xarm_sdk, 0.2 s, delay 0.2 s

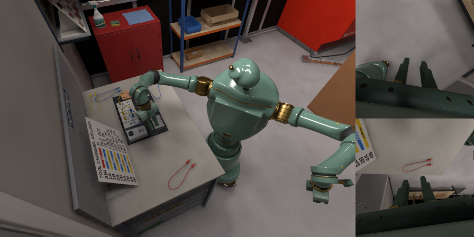R 451 -373 1154, 15 41 -90, -94 33 -1, 26. L 455 447 1147, -5 39 -92, 99 11 0, 26. Base. Camera 929 4 2020, -54 -26 -80, -44 90 0
right.set_servo_cartesian([451.1, -372.9, 1154.4, -179.4, 25.9, -109.2])
right.set_gripper_position(205)
left.set_servo_cartesian([454.9, 447.5, 1147.4, -179.7, -22.9, 96.0])
left.set_gripper_position(201)
base.move(0.0, 0.0, 0.0)

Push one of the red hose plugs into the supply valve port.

right.set_servo_cartesian([450.4, -331.9, 1120.8, -180.2, 24.3, -101.4])
left.set_servo_cartesian([454.9, 447.4, 1147.5, -179.7, -22.9, 96.0])
base.move(0.1, 0.2, 0.0)
